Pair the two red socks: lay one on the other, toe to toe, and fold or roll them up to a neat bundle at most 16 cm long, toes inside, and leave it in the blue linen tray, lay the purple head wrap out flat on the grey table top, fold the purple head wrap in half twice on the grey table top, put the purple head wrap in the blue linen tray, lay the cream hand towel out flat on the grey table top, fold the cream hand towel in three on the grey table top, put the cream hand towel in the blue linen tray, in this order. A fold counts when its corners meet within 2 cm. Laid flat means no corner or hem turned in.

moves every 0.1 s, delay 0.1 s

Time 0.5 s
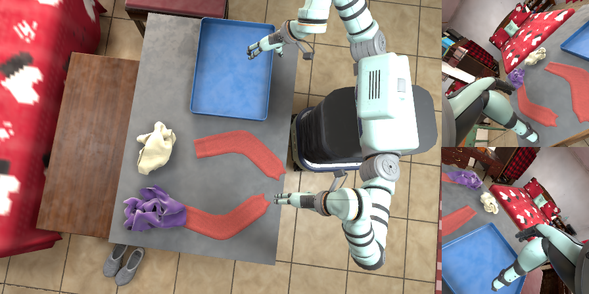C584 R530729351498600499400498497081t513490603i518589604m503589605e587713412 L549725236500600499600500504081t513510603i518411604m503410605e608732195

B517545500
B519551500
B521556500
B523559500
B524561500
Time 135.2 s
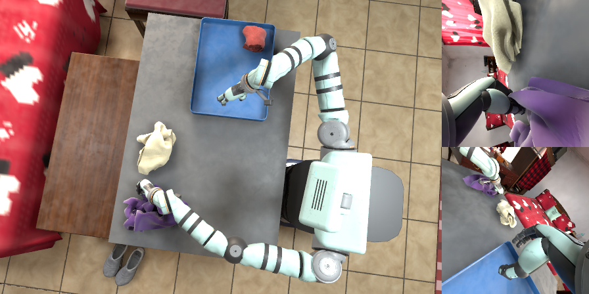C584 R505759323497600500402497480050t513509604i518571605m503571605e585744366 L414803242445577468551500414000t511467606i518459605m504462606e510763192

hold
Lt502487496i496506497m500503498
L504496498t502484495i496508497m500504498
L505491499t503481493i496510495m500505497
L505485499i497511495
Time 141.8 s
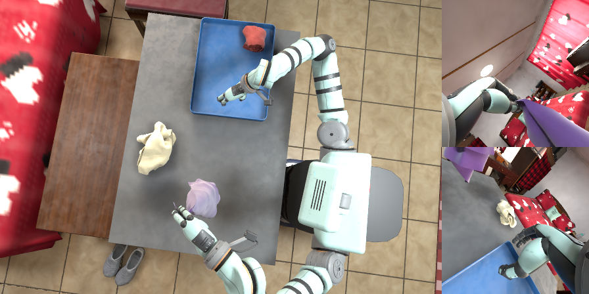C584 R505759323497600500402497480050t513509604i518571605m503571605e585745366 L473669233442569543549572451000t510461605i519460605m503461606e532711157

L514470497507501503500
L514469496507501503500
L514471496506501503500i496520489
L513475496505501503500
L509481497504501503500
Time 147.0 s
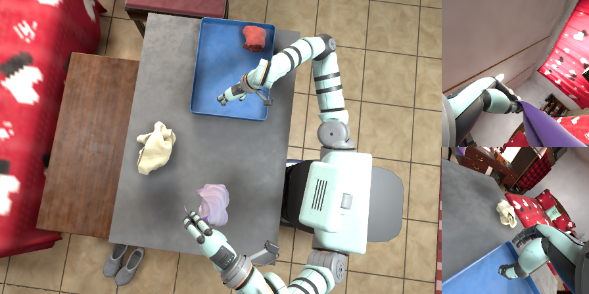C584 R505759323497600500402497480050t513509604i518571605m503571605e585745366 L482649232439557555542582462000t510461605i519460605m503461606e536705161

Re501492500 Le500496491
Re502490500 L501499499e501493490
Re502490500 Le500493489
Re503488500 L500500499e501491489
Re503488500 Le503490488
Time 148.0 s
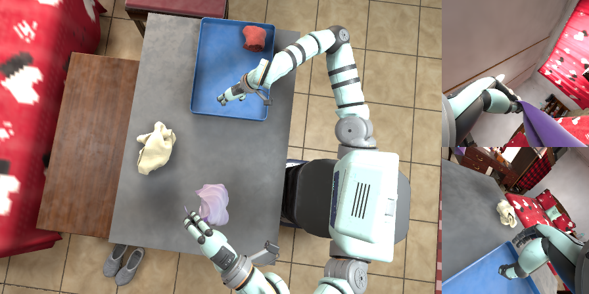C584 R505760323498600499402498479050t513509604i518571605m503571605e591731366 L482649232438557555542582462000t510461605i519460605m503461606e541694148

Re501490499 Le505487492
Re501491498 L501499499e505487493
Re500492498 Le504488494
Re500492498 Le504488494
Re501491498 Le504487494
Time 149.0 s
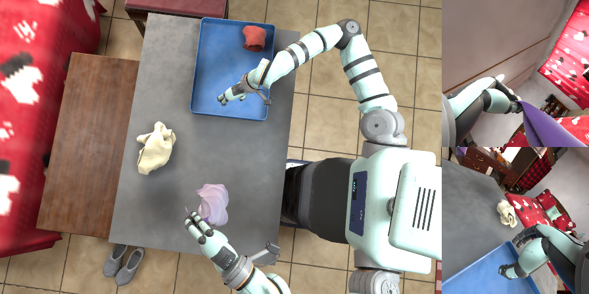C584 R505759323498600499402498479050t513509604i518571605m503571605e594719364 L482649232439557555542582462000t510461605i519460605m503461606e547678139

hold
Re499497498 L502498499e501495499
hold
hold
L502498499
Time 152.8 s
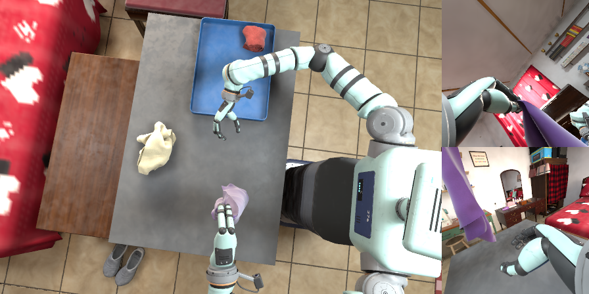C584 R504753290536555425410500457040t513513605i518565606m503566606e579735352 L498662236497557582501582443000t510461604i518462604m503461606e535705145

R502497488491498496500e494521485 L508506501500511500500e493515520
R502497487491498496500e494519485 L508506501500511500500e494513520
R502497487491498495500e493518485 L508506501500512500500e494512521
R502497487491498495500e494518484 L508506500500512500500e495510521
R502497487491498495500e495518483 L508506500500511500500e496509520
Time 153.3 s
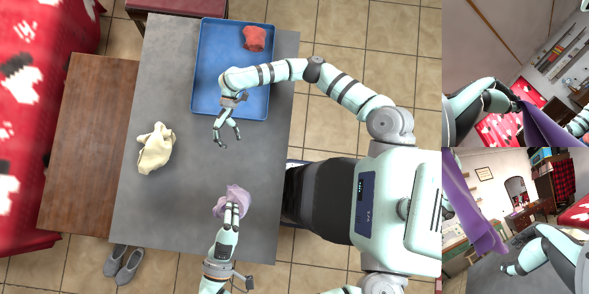C584 R504752283544537418412500453040t513513605i518565606m503566606e576745345 L503666237515557581488582444000t510461604i518462604m503461606e531713155

R502497488491499495500 L508506500500511500500e496508520
R502498488491499495500e496516483 L508506501500511500500e497506521
R502498487491498495500e495518480 L508505501500511500500e497505521
R502497487492498495500e496515481 L507506500500511500500e498503521
R502498488492499495500 L507506500499511500500e498503520
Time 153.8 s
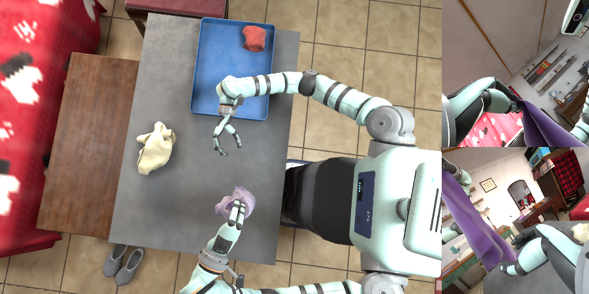C584 R505750276550517415414501450040t513513605i518565606m503566606e575754336 L507671238531556576477583448000t510461604i518463604m503461606e529717165

R503498490493499496500e498510486 L507505501499510500500
R503498492495499497500 L506504501500507500500e500501514
R502497494497499498500 L505501500500505500500e500502514
R502498497498500499500
R501499499
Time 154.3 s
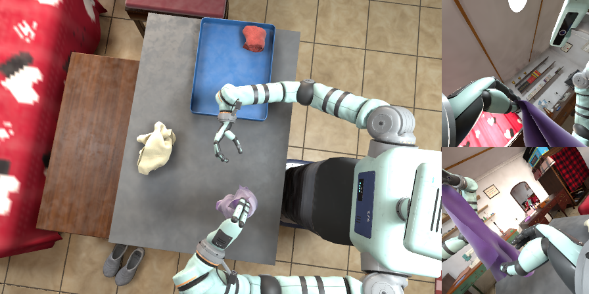C584 R506749271552504415415501448040t513513605i518565606m503566606e574759331 L510674238543557570469582452000t510461604i518463604m503461606e529719174

L501499499
hold
hold
hold
hold
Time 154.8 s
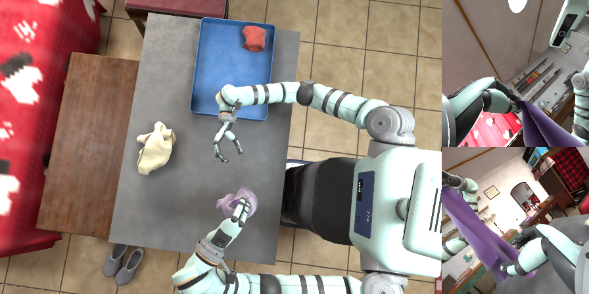C584 R506749271552503415415501448040t513513605i518565606m503566606e575760330 L510674238543557570469582452000t510461604i518463604m503461606e529719174

hold
hold
hold
hold
hold
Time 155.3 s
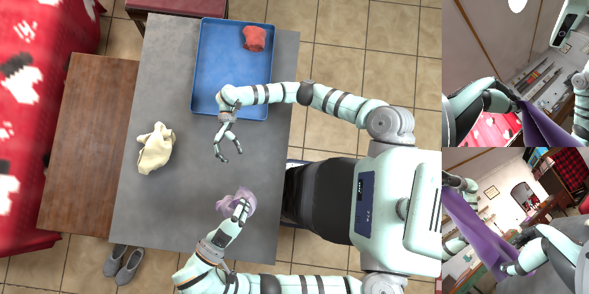C584 R506749271552503415415501448040t513513605i518565606m503566606e575760331 L510674238543557570469582452000t510461604i518463604m503461606e529719174

hold
hold
hold
hold
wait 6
R501498496500498500500t500506500i500494500m500494500
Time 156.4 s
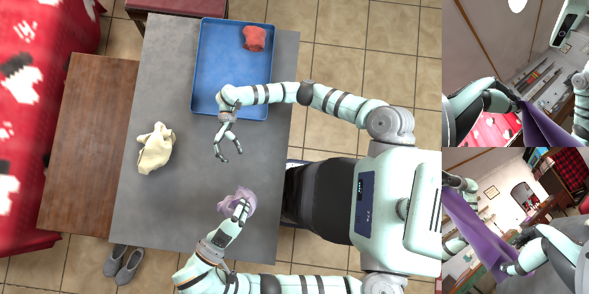C584 R506749271552503415415501448040t513513605i518565606m503566606e575760331 L510674238543557570469582452000t510461604i518463604m503461606e529719174

R500498491500496500500e490499488
R499499487499495499500t500502500i500498500m500497500
R499499484499494499500t500508498i500495499m500497499e486497482
R499498483500493500500t500501500i500499500m500499500e485497480
R499498484500493500500
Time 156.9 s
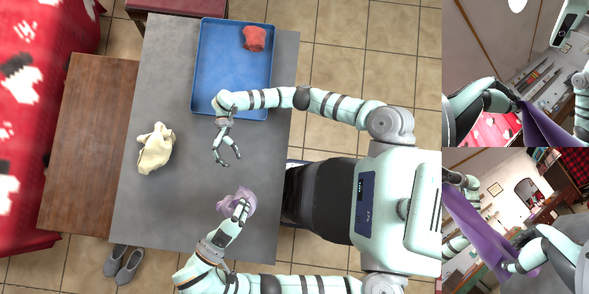C584 R506750266558502419419501442030t513518605i517561605m503561606e570760325 L510674238543557570469582452000t510461604i518463604m503461606e529719174

R499499484499494499500e486497481
R499498484499494499500t500499500 L502498500
R500498484500495500500e488497480
R501498484500496500500
R502498483500496500500
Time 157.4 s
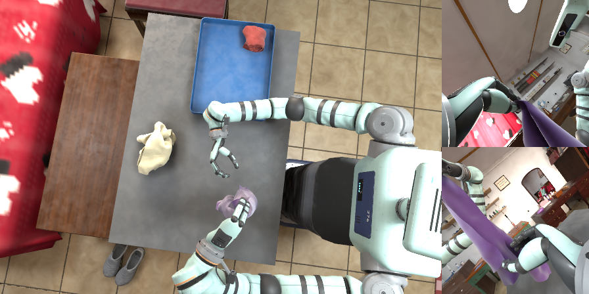C584 R505749257568500427427501432029t513519605i517560606m503560606e564758315 L510674238543557570469582452000t510461604i518463604m503461606e529719174

R503499484500497500500
R506499486500498500500
R509498487
R511498488500499500500
R512498490
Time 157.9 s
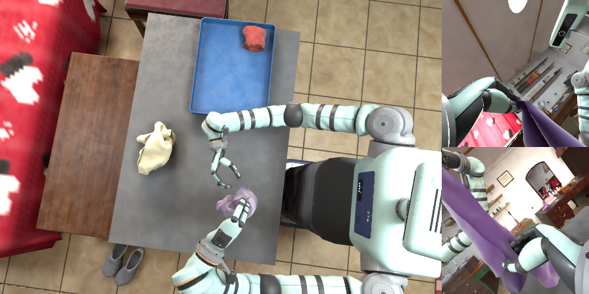C584 R507749249572500430430501428029t513519605i517560606m503560606e563759310 L510674238543557570469582452000t510461604i518463604m503461606e529719174

R512498491500499500500
R512498492
R509498494
R506499496
R504499498
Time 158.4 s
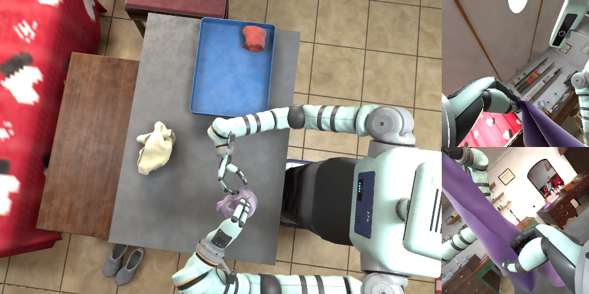C584 R513749244573500431431501427029t513519605i517560606m503560606e566763310 L510674238543557570469582452000t510461604i518463604m503461606e529719174

hold
hold
hold
hold
hold
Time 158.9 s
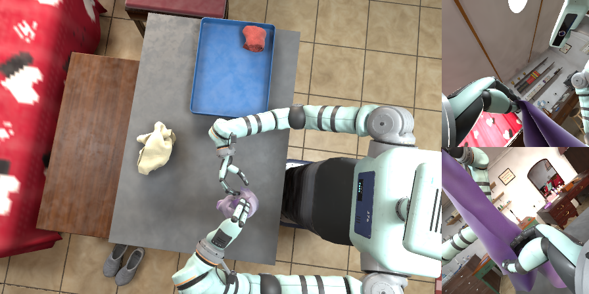C584 R514749244573500431431501427029t513519605i517560606m503560606e567764309 L510674238543557570469582452000t510461604i518463604m503461606e529719174

hold
hold
hold
R504498500t500502500i500497500m500497500
R507498500t500506500i500494500m500494500
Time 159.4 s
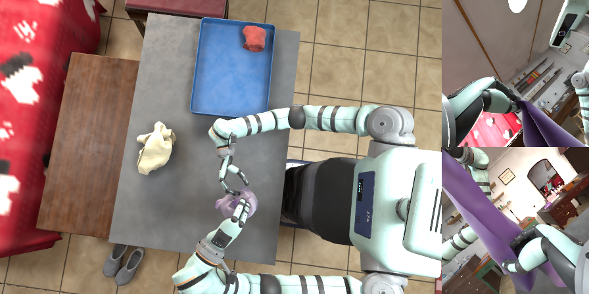C584 R514749244573500431431501427029t513519605i517560606m503560606e567764309 L510674238543557570469582452000t510461604i518463604m503461606e529719174

R508499500i500494500
R507500500t500505500i500494500m500494500
R505499500t500504500i500494500m500494500
Rt500505500i500494500m500494500
Rt500505500i500493500m500494500
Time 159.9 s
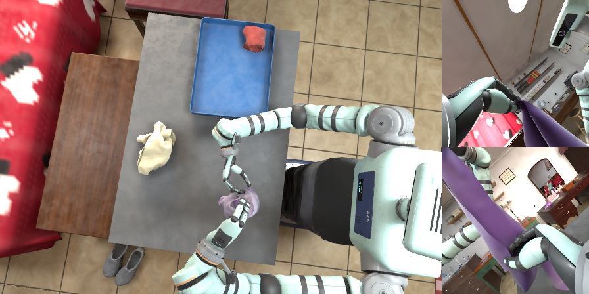C584 R517749244573500431431501427013t513526605i517551606m504551606e569766311 L510674238543557570469582452000t510461604i518463604m503461606e529719174

Rt500505500i500493500m500494500
Rt500505500i500493499m500494499
Rt499505500i500492498m500494499
Rt499505500m500494500
Rt500506500m500495500
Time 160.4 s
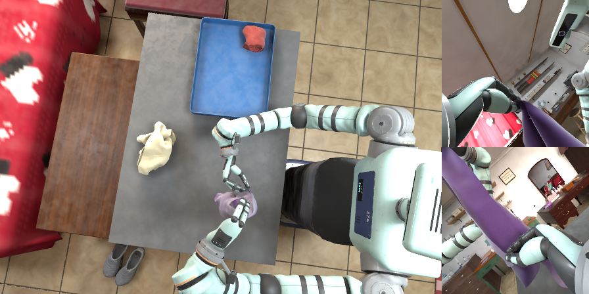C584 R516749244573500431431501427000t513532605i518541605m503543605e569765311 L510674238543557570469582452000t510461604i518463604m503461606e529719174

Rt500507500m500496500
Rt500508499
Rt501508497i500496498m500497498
Rt501513496i499492497m500495498
Rt502515495i498490496m501495497
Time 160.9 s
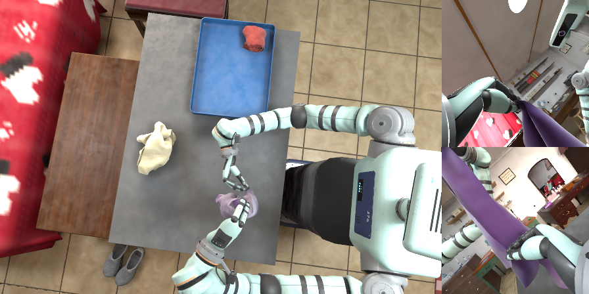C584 R516749244573500431431501427000t512535606i518541605m503539606e569765311 L510674238543557570469582452000t510461604i518463604m503461606e529719174

hold
hold
R499499501500501500500t502510497i501493498m500499499
R497499504500503501500t501497500i502505501m499507500
R495499507500505501500t501484500i501522502m499524502
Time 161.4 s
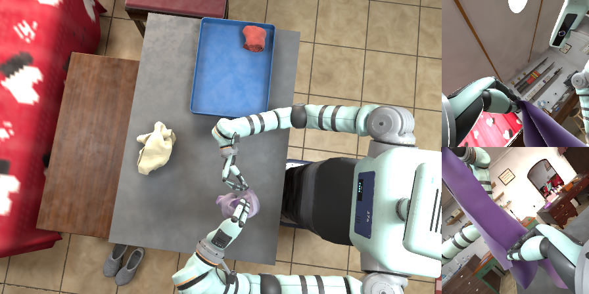C584 R516749244572500430430501428000t512535606i517540605m504539606e569765311 L510674238543557570469582452000t510461604i518463604m503461606e529719174

R492499510500506500500t501480499i501523501m500522500
R491499512500507500500t501481499i500519500
R490499512500508500500i500511498m500509498
R491499511500508500500
R492499510500507500500
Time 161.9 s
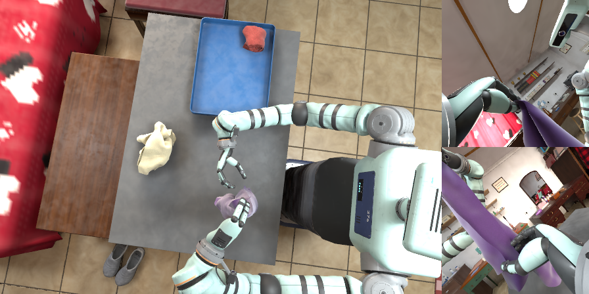C584 R510750250562500422422501438037t513514605i518564606m503563605e570766313 L510674238543557570469582452000t510461604i518463604m503461606e529719174

R494499508500506500500
R496498505500504500500
R498498503500502500500
hold
hold
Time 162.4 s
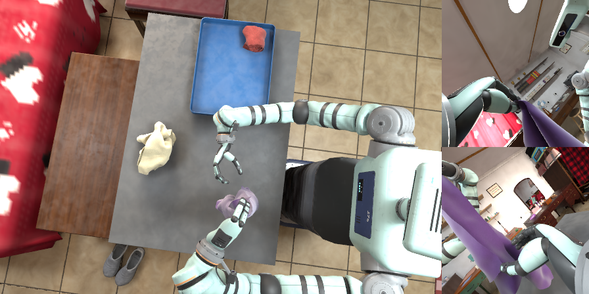C584 R506750253556500417417501444040t513513605i518566605m503565605e571766314 L510674238543557570469582452000t510461604i518463604m503461606e529719174

hold
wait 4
Rt500503499
R501499498500497500500t500507499i500495500m500495500
R501499497500494500500t500506500
R500498496500490501500
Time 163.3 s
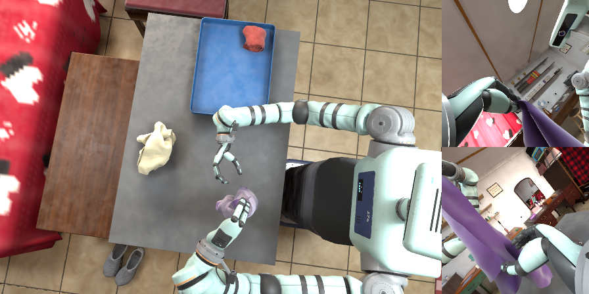C584 R506750253557500418418501443037t513516604i518565605m503564605e571766314 L510674238543557570469582452000t510461604i518463604m503461606e529719174

R500498495500488501500t500503500i500496500m500496500
R500499494500487500500t500506499i500496500m500498500
R500499494501487500500t500501500i500499500e478480482
R500498494501487500500t500505499i500497500m500498500
R501498493500487500500t501512497i500492498m500495499e479476478
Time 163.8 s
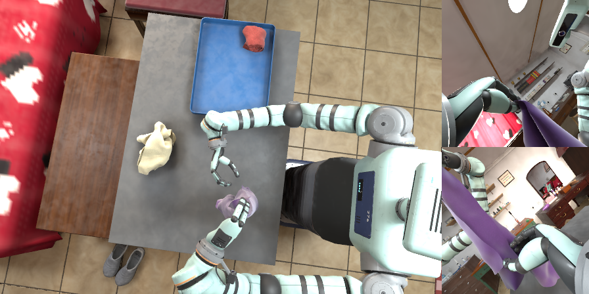C584 R506750251574500433433501426024t513522604i517558605m503559605e561757309 L510674238543557570469582452000t510461604i518463604m503461606e529719174

R502498493500487501500t500498500i501500500m500500501
R504498492501488501500i500502500
R507498492501490500500t499492502m500502501
R509499493500492500500i500502501
R510499495
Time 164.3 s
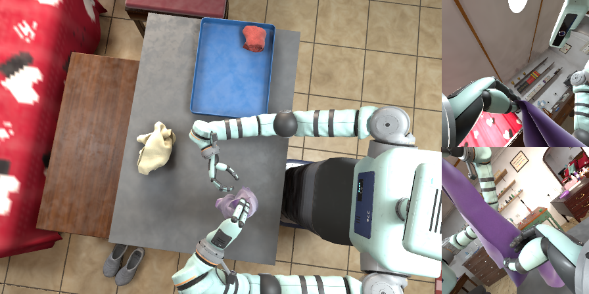C584 R508750248587500451451501413023t513522604i518557605m503558606e552746298 L510674238543557570469582452000t510461604i518463604m503461606e529719174

R510498498501498501500
R511498500
R511498500e507512499
R511498500
R510498500
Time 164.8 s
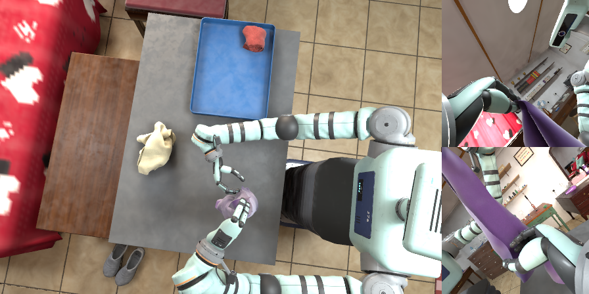C584 R513750247589501455455501411025t513520605i518558606m503558606e555751297 L510674238543557570469582452000t510461604i518463604m503461606e529719174

R510498501
R509499502
R507498502
R505498501
hold
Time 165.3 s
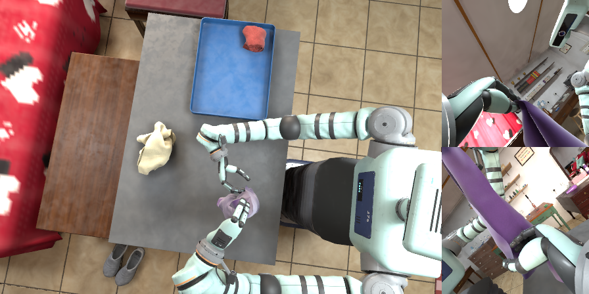C584 R517750247589501455455501411025t513520605i518558606m503558606e559757298 L510674238543557570469582452000t510461604i518463604m503461606e529719174

hold
hold
hold
hold
hold
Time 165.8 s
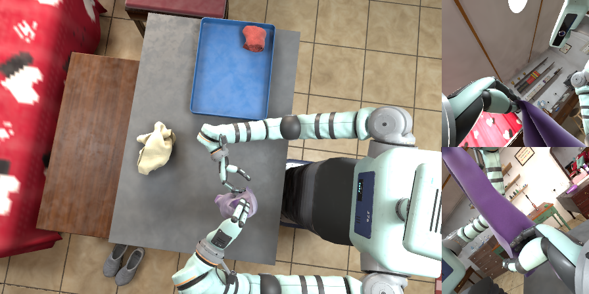C584 R517750247589501455455501411025t513520605i518558606m503558606e559757298 L510674238543557570469582452000t510461604i518463604m503461606e529719174

hold
hold
hold
hold
hold
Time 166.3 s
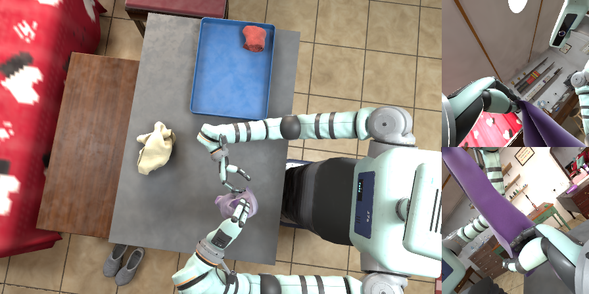C584 R517750247589501455455501411025t513520605i518558606m503558606e559757298 L510674238543557570469582452000t510461604i518463604m503461606e529719174

hold
hold
hold
hold
hold
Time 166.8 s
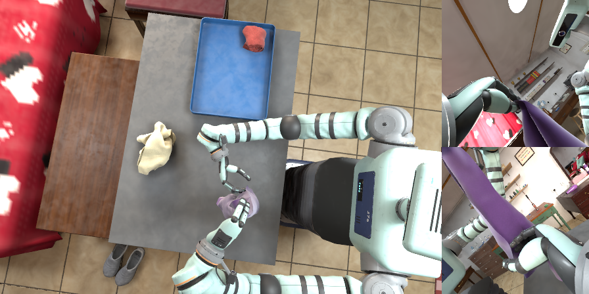C584 R517750247589501455455501411025t513520605i518558606m503558606e559757298 L510674238543557570469582452000t510461604i518463604m503461606e529719174

hold
hold
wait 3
R502498501499503500500
R503498501499506499500
R504498501500509499500e512514504
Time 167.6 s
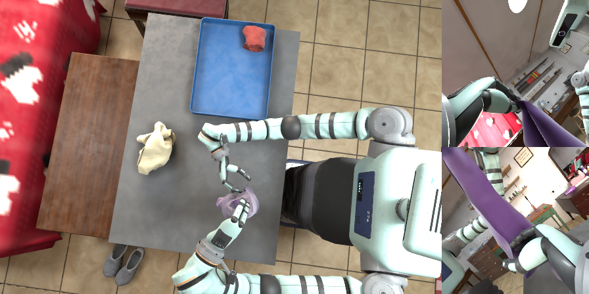C584 R517750247588500452452501412025t513520605i518558606m503558606e560758299 L510674238543557570469582452000t510461604i518463604m503461606e529719174

R505499500500511499500
R504499501499512500500
R504499501499513500500
R504499500500513500500e517517501
R504498500500512500500e517514505
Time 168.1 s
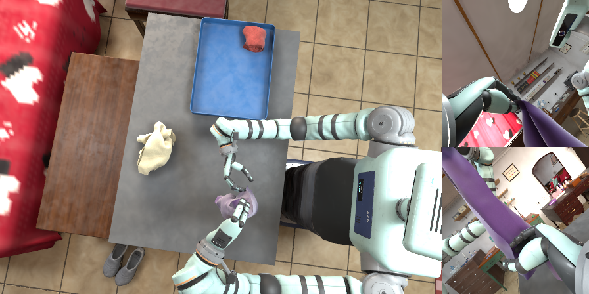C584 R518750247575499434434501425025t513520605i518558606m503558606e569768299 L510674238543557570469582452000t510461604i518463604m503461606e529719174

R504498501500512500500e517513506
R504499501500512500500e518512507
R504499500499512500500e518511507
R504499499499513500500e518510507
R505499499500513500500e518510507
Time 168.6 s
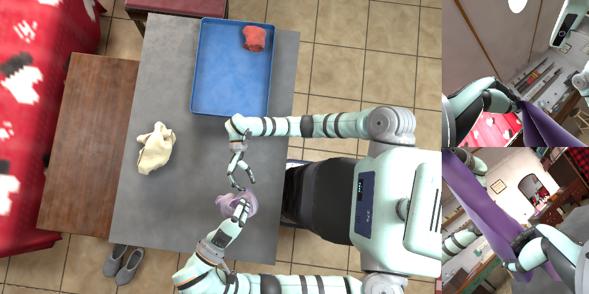C584 R518750246557500418418501443025t513520605i518558606m503558606e579776303 L510674238543557570469582452000t510461604i518463604m503461606e529719174

R505499500500512499500e517509507
R504499500499512500500e517508506
R504499499499512500500e517507506
R504499499500512500500e517507507
R504499499500512500500e516506507
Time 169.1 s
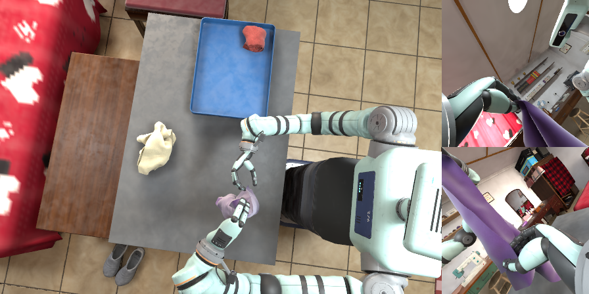C584 R519750246536499407407501464025t513520605i518558606m503558606e590781307 L510674238543557570469582452000t510461604i518463604m503461606e529719174

R504498499500512500500e515505507
R503498498500511500500e513503507
R503498499499508500500
R502498499499505500500
R501499499
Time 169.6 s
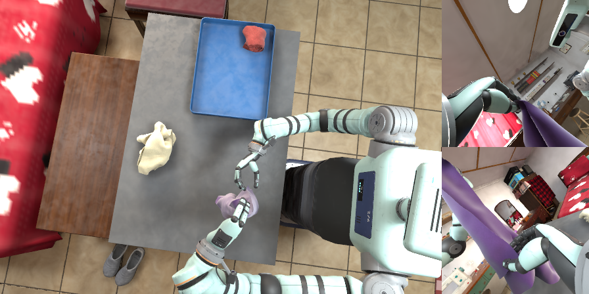C584 R519750245518499402402501482025t513520605i518558606m503558606e598784310 L510674238543557570469582452000t510461604i518463604m503461606e529719174

hold
hold
hold
R502498499501503500500
R503498497501507500500
R503499496501510500500e511504497
